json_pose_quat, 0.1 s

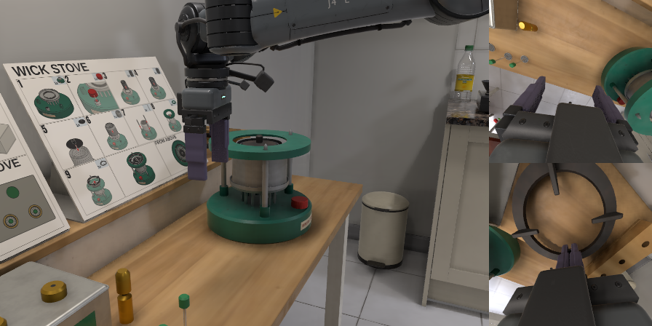R 535 -167 151, 0 0 -100, 77 -63 0, 6. L 242 290 212, 0 0 -100, 24 -97 0, 94. Base. Camera -135 834 400, 48 -83 -27, -87 -50 0
{"right": {"position": [0.535, -0.167, 0.151], "rotation": [0.000, 0.904, 0.428, -0.001], "gripper": 0.006}, "left": {"position": [0.242, 0.290, 0.212], "rotation": [0.000, 0.992, 0.123, 0.000], "gripper": 0.094}, "base": [0.000, 0.000, 0.000]}

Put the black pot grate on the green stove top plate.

{"right": {"position": [0.536, -0.168, 0.162], "rotation": [-0.001, 0.904, 0.427, 0.001], "gripper": 0.000}, "left": {"rotation": [0.000, 0.992, 0.122, 0.000]}}
